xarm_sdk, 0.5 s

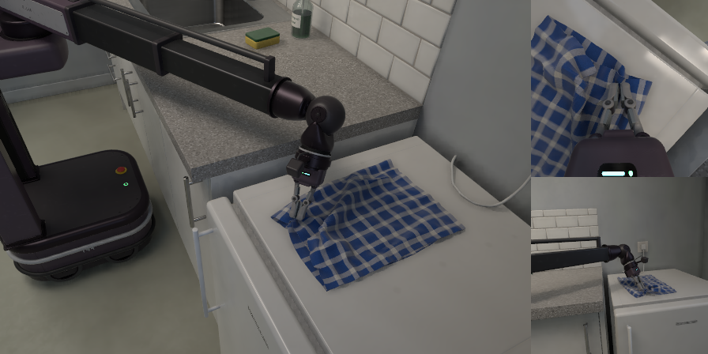R 465 -978 882, -41 -33 -85, -62 78 -1, 2. Camera 152 -1450 1473, 34 67 -66, 90 -43 3
arm.set_servo_cartesian([464.8, -978.5, 881.8, -179.6, -31.6, -141.8])
arm.set_gripper_position(27)

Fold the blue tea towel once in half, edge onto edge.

arm.set_servo_cartesian([465.3, -976.1, 886.8, -179.7, -34.3, -142.9])
arm.set_gripper_position(58)
